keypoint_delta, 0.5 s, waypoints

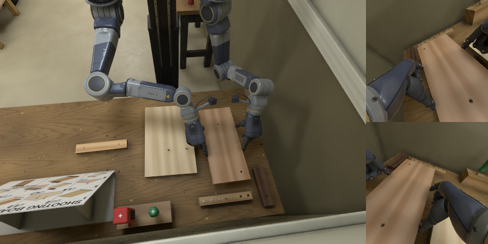R 113 765 301, 37 93 3, 8 0 -100, 72, tips 8 -12 122, 14 107 123, 6 43 74, -10 40 66, -21 39 59. L 264 763 322, -24 97 -4, -16 0 99, 71, tips 7 10 123, 11 -107 122, 6 -44 75, -10 -40 66, -21 -39 60. Base. Camera 819, 2 89 46, 100 -2 0

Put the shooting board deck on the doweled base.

R413475522502498487502498517t529505502i509498502m500500500r500500500l500500499 L392476515499500496494500505t527502499i513505502m500501500r500500500l500500500 B500500500
